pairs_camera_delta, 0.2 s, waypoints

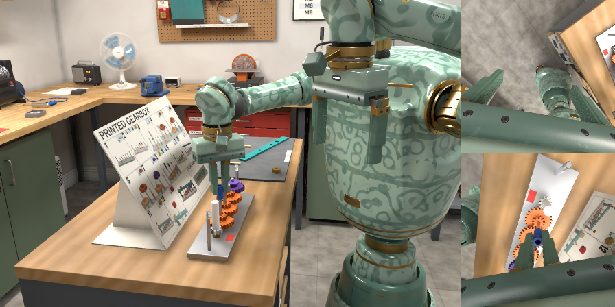R -25 79 958, 3 95 32, -94 14 -32, 14. L 178 -13 650, 3 95 31, -47 -26 84, 110. Base. Camera 490, -3 -95 -31

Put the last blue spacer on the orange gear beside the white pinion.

R: position x=-1 y=+10 z=+4 grip=-14 | L: position x=+0 y=+0 z=+0 | base forward=+0 left=+0 turn_left=+0.0
